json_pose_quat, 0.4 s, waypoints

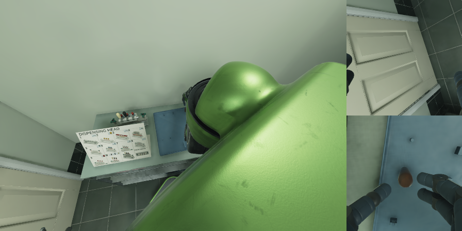R 406 -679 81, -4 0 -100, -93 37 3, 33, tips 0 -26 146, 12 25 147, -12 24 147. L 427 421 110, 68 18 -71, -68 -18 -71, 126, tips 0 75 145, 12 -74 147, -12 -74 147. Base. Head -52 55. Camera 77 -59 919, 35 -45 -82, -79 -61 0
{"right": {"position": [0.406, -0.679, 0.081], "rotation": [0.014, 0.560, -0.828, -0.011], "gripper": 0.033, "thumb": [0.000, -0.026, 0.146], "index": [0.012, 0.025, 0.147], "middle": [-0.012, 0.024, 0.147]}, "left": {"position": [0.427, 0.421, 0.110], "rotation": [0.304, -0.733, 0.562, -0.233], "gripper": 0.126, "thumb": [0.000, 0.075, 0.145], "index": [0.012, -0.074, 0.147], "middle": [-0.012, -0.074, 0.147]}, "base": [0.000, 0.000, 0.000], "head": [-0.909, 0.959]}

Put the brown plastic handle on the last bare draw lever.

{"right": {"position": [0.409, -0.677, 0.047], "rotation": [0.015, 0.560, -0.828, -0.022], "index": [0.012, 0.024, 0.147]}, "head": [-0.907, 0.959]}
